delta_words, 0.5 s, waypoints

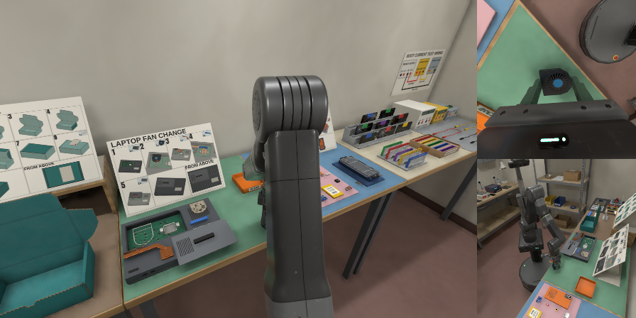R 112 620 592, 0 100 0, -23 0 -97, 61. Base. Camera 660, 0 52 85, 100 0 0

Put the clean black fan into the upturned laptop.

R up 26 close 10 B500500500
